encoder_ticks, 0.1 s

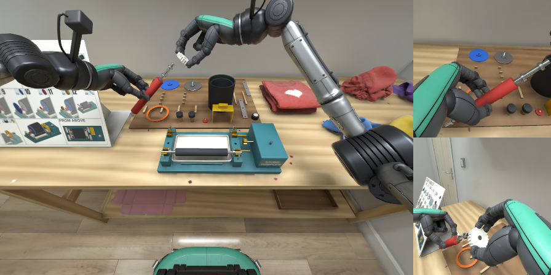R joints 80 23 -40 85 91 -59 14, 606 56 234, -19 72 -67, 75 54 37, 31, tips 15 22 124, 24 67 126, 6 69 125, -10 43 56, -22 42 51. L joints 116 76 -95 121 71 -46 83, 573 185 142, 18 -60 -78, -96 -27 -1, 16, tips 15 -30 124, 23 -61 125, 6 -62 125, -10 -43 56, -22 -42 51. Torso joints 142. Base. Head 0 34. Camera 202 0 373, 65 0 -76, 0 -100 0
2960,2307,1590,3013,3087,1382,2203,31,15,22,124,24,67,126,6,69,125,-10,43,56,-22,42,51,3366,2913,968,3428,2858,1527,2997,16,15,-30,124,23,-61,125,6,-62,125,-10,-43,56,-22,-42,51,142,0,0,2048,2049,2439

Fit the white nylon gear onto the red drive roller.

2933,2302,1588,3027,3084,1405,2204,16,17,40,120,22,58,124,6,61,123,-10,43,56,-22,42,51,3386,2912,912,3434,2831,1561,3028,2,17,-51,116,22,-50,121,6,-53,121,-10,-43,56,-21,-41,52,141,0,0,2048,2048,2439
